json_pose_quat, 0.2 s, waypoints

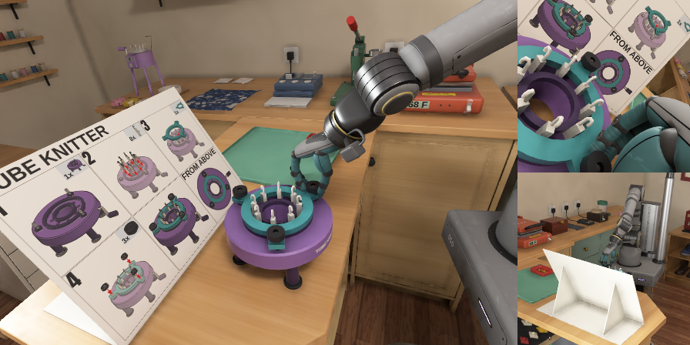R 449 4 118, 0 -1 -100, 90 -43 1, 19, tips 11 20 104, 17 51 105, 3 53 104. Base. Camera 419 448 425, 23 -82 -52, -97 -20 -11
{"arm": {"position": [0.449, 0.004, 0.118], "rotation": [0.004, 0.844, 0.536, -0.001], "gripper": 0.019, "thumb": [0.011, 0.020, 0.104], "index": [0.017, 0.051, 0.105], "middle": [0.003, 0.053, 0.104]}, "base": [0.000, 0.000, 0.000]}

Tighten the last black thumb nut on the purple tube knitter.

{"arm": {"position": [0.457, 0.000, 0.119], "rotation": [0.005, 0.845, 0.535, 0.001], "gripper": 0.004, "thumb": [0.015, 0.047, 0.095], "index": [0.017, 0.037, 0.099], "middle": [0.004, 0.048, 0.102]}}
